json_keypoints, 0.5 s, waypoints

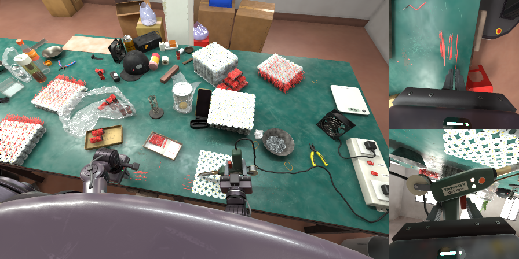R 409 -94 891, 97 5 -22, -12 94 -31, 54. L 295 372 777, 1 0 -100, -100 -2 -1, 5. Base. Head 12 58. Camera 120 15 1567, 52 11 -85, 21 -98 0
{"right": {"points": [292.6, -100.4, 918.2, 414.0, -128.9, 902.9, 404.8, -58.9, 879.8]}, "left": {"points": [293.6, 371.9, 896.5, 282.2, 371.9, 776.4, 307.0, 372.4, 776.6]}, "base": [0.0, 0.0, 0.000], "head": [0.210, 1.011]}

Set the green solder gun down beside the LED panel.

{"right": {"points": [292.3, -100.3, 918.7, 413.1, -124.1, 902.0, 405.1, -63.3, 881.9]}, "left": {"points": [289.8, 384.7, 885.9, 277.2, 384.5, 765.8, 304.6, 384.9, 766.1]}, "base": [0.0, -0.1, 0.000], "head": [0.208, 1.010]}
